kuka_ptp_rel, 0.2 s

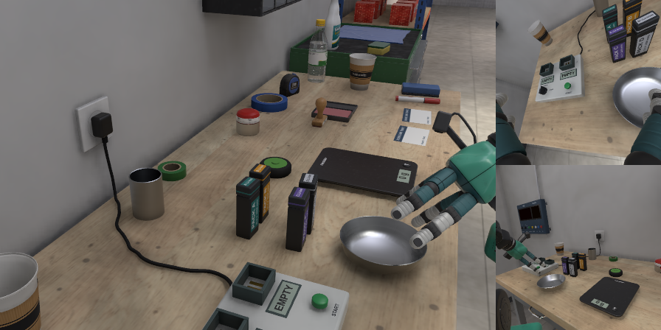R joints -13 -4 146 -101 25 -111, 456 -15 137, 70 -26 -66, -64 -65 -42, 126, tips 18 -101 127, 18 101 129, -18 101 129, -18 -101 129. Torso joints 735. Camera 851 391 484, -35 -82 -44, -92 38 1

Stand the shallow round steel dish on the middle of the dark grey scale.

PTP_REL {A1 1.46, A2 -0.84, A3 -0.22, A4 4.07, A5 -1.28, A6 2.46}
SET_thumb({thumb_x 0.0, thumb_y 4.7, thumb_z 2.7})
SET_index({index_x 0.0, index_y -4.6, index_z 3.3})
SET_middle({middle_x 0.0, middle_y -4.6, middle_z 3.3})
SET_ring({ring_x 0.0, ring_y 4.6, ring_z 3.3})
